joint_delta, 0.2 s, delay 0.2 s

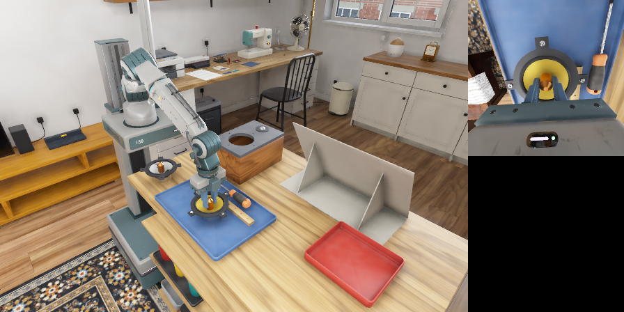R joints 20 58 26 74 -26 55 10, 687 -37 66, 0 0 -100, -1 100 0, 25. Torso joints 555. Base. Camera 1314 -454 718, -65 54 -53, 64 77 0

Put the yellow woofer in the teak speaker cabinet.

R502484502506505508499475 B500500500
